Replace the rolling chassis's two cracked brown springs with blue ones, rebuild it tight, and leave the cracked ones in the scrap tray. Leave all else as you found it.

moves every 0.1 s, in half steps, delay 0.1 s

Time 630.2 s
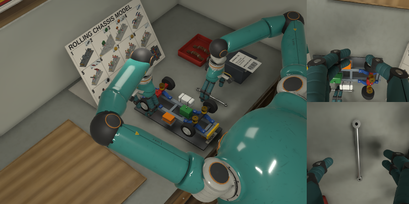C548 R556822555500600500436500423098t500441645i512556647m488556646e626755580 L487788504500600500422500562030t500524645i512478646m488477647e465727432

Rt500506500i500488498m500487497
Rt500507500i500488493m500488493
R500502500t500508500i500487488m500487487
R500504500t500509499i500488486m500488487
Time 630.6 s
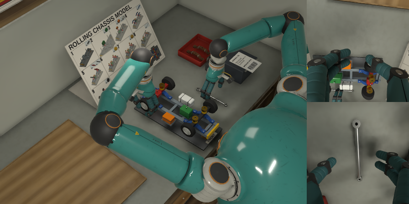C548 R556822555500600500436500423075t500448645i512541642m488540642e626755580 L487788504500600500422500562030t500524645i512478646m488477647e465727432

R500506500t500509495i500489490m500489491
R500504502t500509491i500490495m500490496
R500502502t500510488i500490499m500491499
Rt500512489i500489500m500493500
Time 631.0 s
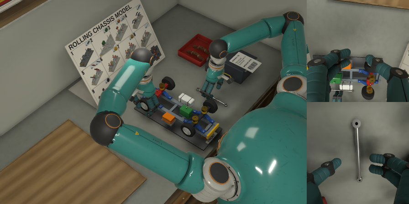C548 R556823555500600500436500423049t500460639i512527631m488526631e626755580 L487788504500600500422500562030t500524645i512478646m488477647e465727432

Rt500510493i500495500m500495500
Rt500508497i500495500m500495500
Rt500506499
Rt500505500
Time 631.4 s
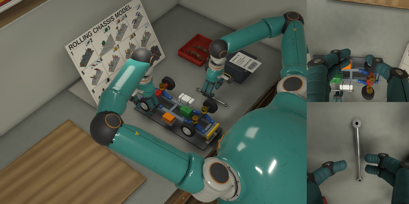C548 R556823555500600500436500423030t500472630i512519631m488519631e626756580 L487788504500600500422500562030t500524645i512478646m488477647e465727432

Rt500507500
hold
Rt500505500
R500502500t500502498i500498499m500497499
